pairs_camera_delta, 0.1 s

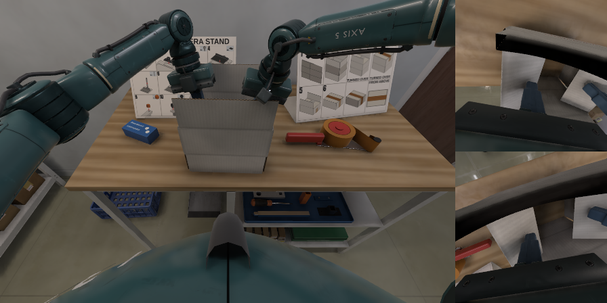R 73 -110 541, -21 50 84, -97 -21 -12, 0. L -71 -114 545, 22 78 58, 97 -10 -23, 0. Base. Head 0 48. Camera 1353, 0 -67 -74

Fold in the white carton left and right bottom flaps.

R: position x=-3 y=-8 z=-9 rotation rx=+0.1 ry=-1.1 rz=+1.0 grip=+1 | L: position x=+4 y=-8 z=-9 rotation rx=+0.0 ry=+1.0 rz=-1.0 grip=+1 | base forward=+0 left=+0 turn_left=+0.0
